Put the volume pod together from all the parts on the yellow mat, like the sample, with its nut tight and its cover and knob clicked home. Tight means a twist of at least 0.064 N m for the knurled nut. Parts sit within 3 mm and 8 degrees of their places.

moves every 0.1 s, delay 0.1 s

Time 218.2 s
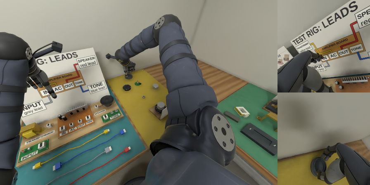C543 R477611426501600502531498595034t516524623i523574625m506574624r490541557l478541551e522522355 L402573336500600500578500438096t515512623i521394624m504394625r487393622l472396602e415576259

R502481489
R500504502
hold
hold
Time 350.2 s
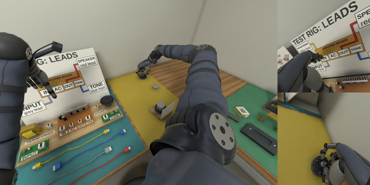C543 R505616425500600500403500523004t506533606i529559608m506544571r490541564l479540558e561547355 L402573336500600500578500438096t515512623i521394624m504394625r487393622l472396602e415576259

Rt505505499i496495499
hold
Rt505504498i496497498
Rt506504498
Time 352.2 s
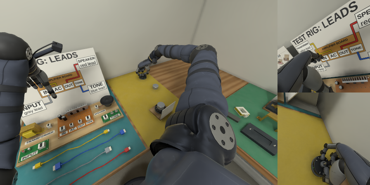C543 R505616425500600499403500523002t506534606i528559608m506544571r490541564l479540558e561547355 L402573336500600500578500438096t515512623i521394624m504394625r487393622l472396602e415576259

hold
Rt505503499
Rt506503498i497497498
Rt507503498i496497498
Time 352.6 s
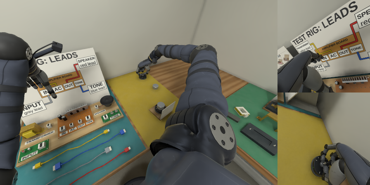C543 R505615425500600500403500523000t509535607i526557608m506544571r490541564l479540558e561547355 L402573336500600500578500438096t515512623i521394624m504394625r487393622l472396602e415576259

Rt507503498i495497498
Rt507504498i495497498
Rt507504498
Rt506504498i497495498
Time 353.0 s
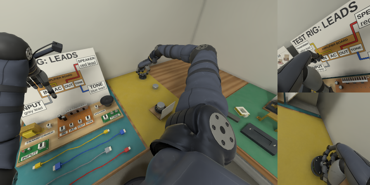C543 R505615425500600500403500523003t513534607i521560609m506544571r490541564l479540558e561547355 L402573336500600500578500438096t515512623i521394624m504394625r487393622l472396602e415576259

Rt504499499i498500499
Rt503498499i498502499
Rt502497499i499505499
Rt500498500i501504500
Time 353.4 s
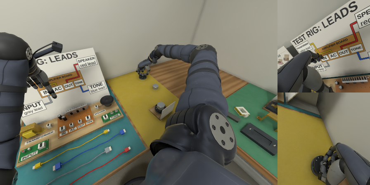C543 R505615425500600499403500523005t518532606i518561608m506544571r490541564l479540558e561547355 L402573336500600500578500438096t515512623i521394624m504394625r487393622l472396602e415576259

Rt495499500i505502500
Rt490501500i509498500
Rt488502500i510496500
Rt492503500i506495500
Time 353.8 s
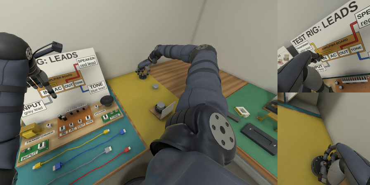C543 R505616425500600499403500523008t514531606i523564608m506544571r490541564l479540558e561547355 L402573336500600500578500438096t515512623i521394624m504394625r487393622l472396602e415576259

Rt498505500i501494499
Rt503507499i497493498
Rt505507499i496493498
Rt505504499
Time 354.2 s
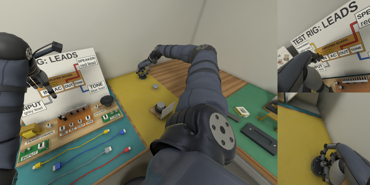C543 R505616425500600500403500523000t507536606i527556607m506544571r490541564l479540558e561547355 L402573336500600500578500438096t515512623i521394624m504394625r487393622l472396602e415576259

Rt505503499i497496499
Rt506503498i496497498
Rt507503498
Rt507503498i496497498
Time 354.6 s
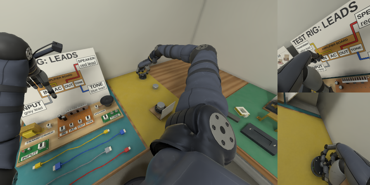C543 R505615425500600500403500523001t509535607i526557608m506544571r490541564l479540558e561547355 L402573336500600500578500438096t515512623i521394624m504394625r487393622l472396602e415576259

Rt508504498i496497498
Ri495496497
Rt507504497
hold
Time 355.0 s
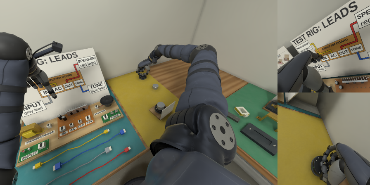C543 R505615426500600500403500523003t514534607i520560609m506544571r490541564l479540558e561547355 L402573336500600500578500438096t515512623i521394624m504394625r487393622l472396602e415576259

Rt503499499i499501499
Rt502498499i499504499
Rt501497500i500504500
Rt497498500i503503500
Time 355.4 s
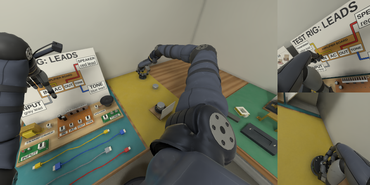C543 R505615425500600499403500523005t518532606i518562608m506544571r490541564l479540558e561547355 L402573336500600500578500438096t515512623i521394624m504394625r487393622l472396602e415576258

R500500500t492500500i508500500
Rt489502500i511497500
Rt490503500i508496500
Rt495504500i503495500
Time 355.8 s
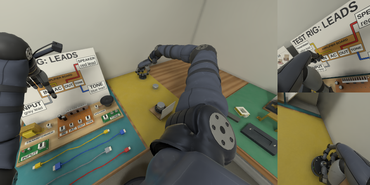C543 R505616425500600499403500523007t509532606i527563608m506544571r490541564l479540558e561547355 L402573336500600500578500438096t515512623i521394624m504394625r487393622l472396602e415576258

Rt501506499i498493499
Rt505507499i496492498
Rt505505499
Rt505504499
